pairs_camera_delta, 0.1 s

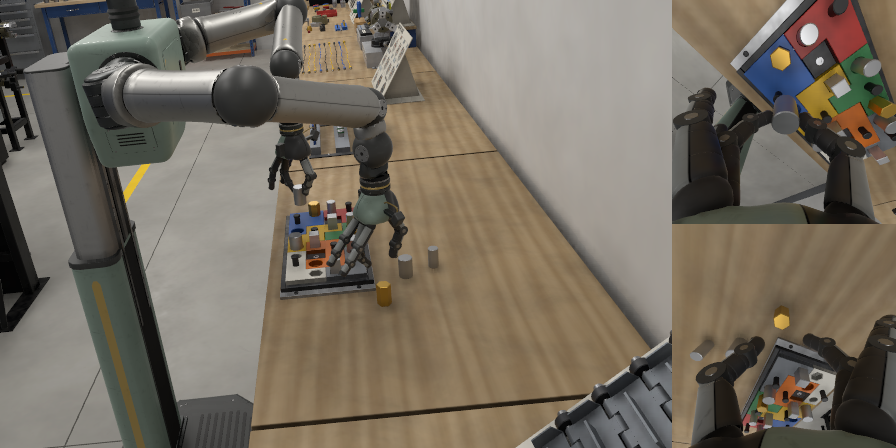R 90 65 1384, 9 90 43, -86 29 -42, 44, tips 0 -32 145, 23 100 132, 0 30 146, -23 102 129. L -97 -93 1731, 9 90 42, 74 23 -63, 25, tips 0 24 144, 23 -81 144, 0 -19 146, -23 -77 145. Base. Camera 772, -9 -90 -42

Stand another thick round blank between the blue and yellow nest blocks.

R: position x=+0 y=+0 z=+0 grip=+1 thumb thumb_x=+0 thumb_y=+0 thumb_z=+0 index index_x=+0 index_y=+3 index_z=-3 middle middle_x=+0 middle_y=+0 middle_z=+0 ring ring_x=+0 ring_y=+0 ring_z=+0 | L: position x=-6 y=+16 z=-25 rotation rx=+0.0 ry=-0.7 rz=-0.3 grip=-15 thumb thumb_x=+0 thumb_y=-20 thumb_z=-7 index index_x=+0 index_y=+0 index_z=+0 middle middle_x=+0 middle_y=+29 middle_z=-14 ring ring_x=+0 ring_y=-1 ring_z=+0
